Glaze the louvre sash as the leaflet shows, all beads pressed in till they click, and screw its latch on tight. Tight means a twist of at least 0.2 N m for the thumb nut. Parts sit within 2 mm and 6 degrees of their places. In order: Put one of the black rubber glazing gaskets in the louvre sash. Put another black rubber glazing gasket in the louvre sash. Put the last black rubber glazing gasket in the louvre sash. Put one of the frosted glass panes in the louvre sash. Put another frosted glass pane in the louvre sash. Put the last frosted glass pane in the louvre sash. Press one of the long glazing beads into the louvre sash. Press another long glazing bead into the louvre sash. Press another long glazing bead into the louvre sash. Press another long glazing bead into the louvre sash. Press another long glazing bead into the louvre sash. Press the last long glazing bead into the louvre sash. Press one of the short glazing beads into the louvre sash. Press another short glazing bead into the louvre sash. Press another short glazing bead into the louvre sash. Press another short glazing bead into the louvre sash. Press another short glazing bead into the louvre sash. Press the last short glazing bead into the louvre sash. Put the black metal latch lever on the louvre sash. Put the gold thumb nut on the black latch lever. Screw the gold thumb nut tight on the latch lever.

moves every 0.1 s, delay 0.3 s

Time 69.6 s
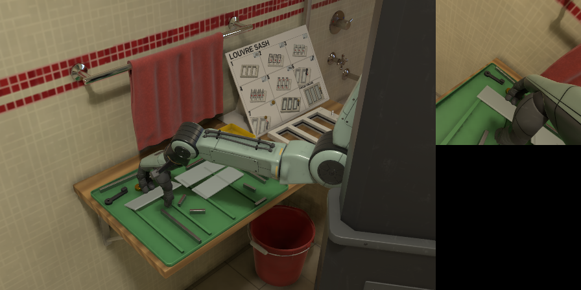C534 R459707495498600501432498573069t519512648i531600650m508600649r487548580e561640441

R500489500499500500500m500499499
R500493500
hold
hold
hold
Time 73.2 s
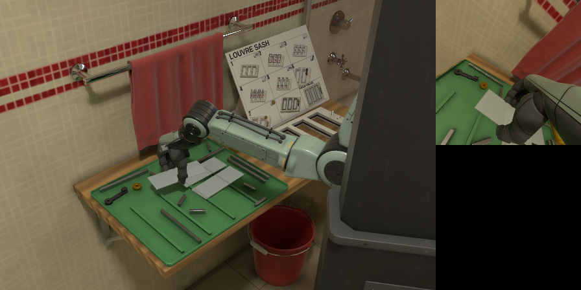C534 R473696508500600501449499586055t520518649i531592650m509592650r487550568e567641442

R542499531501513498500
R541500531501514499500
R540500531502514499500
R541499530502514498500
R543498529502514498500
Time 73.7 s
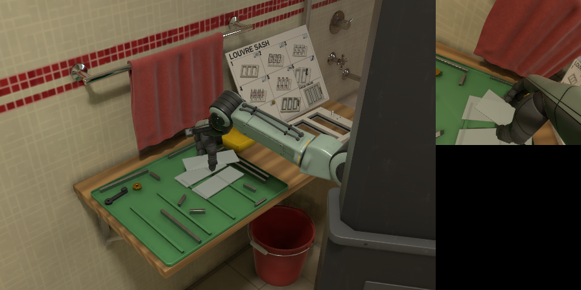C534 R496696524501600503472498596054t519518649i531592650m509592650r487551567e574642441

R543498529501514499500
R543498529501514498500
R542498530501514498500
R541499530501514498500
R542499530502514498500
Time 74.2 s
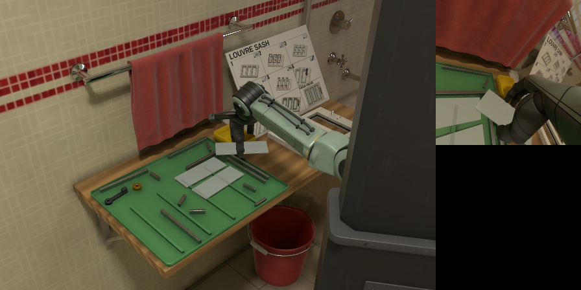C534 R517695539503600504496496600054t519518649i531592650m509592650r487551567e577643442

R543499529502514498500
R542498528501513498500
R542498529501514498500
R542497531501514498500
R543497531501514498500
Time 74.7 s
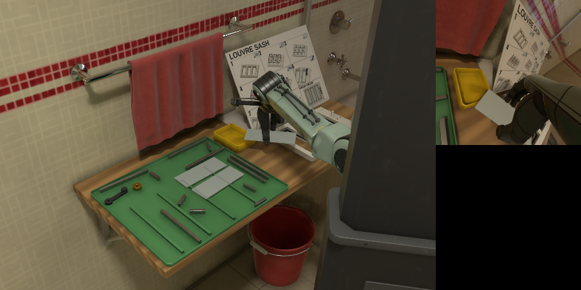C534 R543695556507600504525495597054t519518649i531592650m509592650r487551567e576642448

R543497530501514498500
R542498529501514498500
R542498529501513498500
R541498530500513498500
R541498530500514498500
